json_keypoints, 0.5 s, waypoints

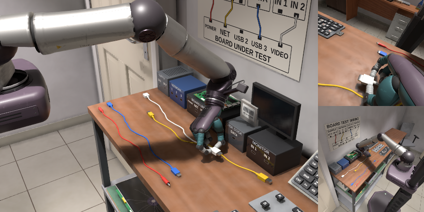R 554 -179 22, 4 -37 -93, -99 -11 1, 7, tips 17 31 107, 19 61 109, 6 45 61, -10 42 55, -22 42 50. Base. Camera 45 -872 637, 39 79 -47, 88 -47 -5
{"arm": {"points": [549.7, -134.3, 133.0, 567.4, -177.3, 21.6, 540.4, -180.3, 21.8], "thumb": [17.3, 30.9, 106.9], "index": [19.4, 60.9, 109.0], "middle": [6.2, 45.3, 61.3], "ring": [-9.7, 42.1, 55.1], "little": [-22.1, 42.1, 50.3]}, "base": [0.0, 0.0, 0.000]}

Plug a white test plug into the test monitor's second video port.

{"arm": {"points": [538.0, -169.7, 142.2, 567.4, -204.1, 30.6, 550.3, -214.3, 31.0], "thumb": [18.0, 41.8, 101.1], "index": [20.3, 48.8, 101.9], "middle": [6.2, 45.2, 62.5], "ring": [-10.6, 42.9, 55.1], "little": [-21.5, 41.5, 50.9]}, "base": [-0.1, -0.1, 0.000]}
